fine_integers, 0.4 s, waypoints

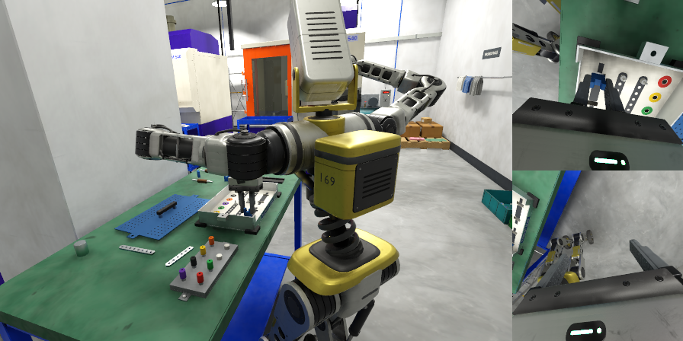R 293 -362 321, 0 0 -100, 0 -100 0, 110. L 292 106 57, -11 4 -99, 76 64 -5, 25. Base. Camera -458 479 478, 83 -46 -32, -50 -86 -5
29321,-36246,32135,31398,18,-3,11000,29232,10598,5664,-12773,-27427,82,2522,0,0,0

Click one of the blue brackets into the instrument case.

29315,-36245,32140,31406,18,0,11000,29292,10663,5319,-12773,-27471,107,54,1,4,2
